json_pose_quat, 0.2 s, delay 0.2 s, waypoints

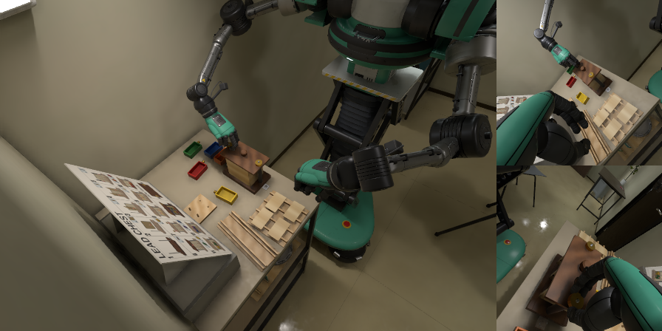R 437 -278 939, 0 0 -100, 3 100 0, 17, tips 14 29 124, 23 61 125, 7 62 125, -10 43 56, -22 41 51. L 526 135 1110, 9 -1 -100, 21 98 0, 13, tips 15 -33 124, 24 -61 125, 7 -61 125, -10 -40 66, -21 -39 60. Base. Camera 862 297 1672, -41 -48 -78, -67 74 -9
{"right": {"position": [0.437, -0.278, 0.939], "rotation": [0.002, 0.016, 1.000, -0.001], "gripper": 0.017, "thumb": [0.014, 0.029, 0.124], "index": [0.023, 0.061, 0.125], "middle": [0.007, 0.062, 0.125], "ring": [-0.010, 0.043, 0.056], "little": [-0.022, 0.041, 0.051]}, "left": {"position": [0.526, 0.135, 1.110], "rotation": [0.044, 0.104, 0.994, -0.003], "gripper": 0.013, "thumb": [0.015, -0.033, 0.124], "index": [0.024, -0.061, 0.125], "middle": [0.007, -0.061, 0.125], "ring": [-0.010, -0.040, 0.066], "little": [-0.021, -0.039, 0.060]}, "base": [0.000, 0.000, 0.000]}

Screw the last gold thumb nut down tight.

{"right": {"position": [0.438, -0.277, 0.939], "rotation": [0.006, 0.105, 0.994, 0.002], "gripper": 0.003, "thumb": [0.015, 0.042, 0.121], "index": [0.023, 0.057, 0.124], "middle": [0.005, 0.057, 0.123], "ring": [-0.010, 0.042, 0.056], "little": [-0.021, 0.041, 0.051]}, "left": {"position": [0.527, 0.136, 1.109], "rotation": [0.040, 0.098, 0.994, -0.004], "gripper": 0.014}, "base": [0.000, 0.000, 0.001]}
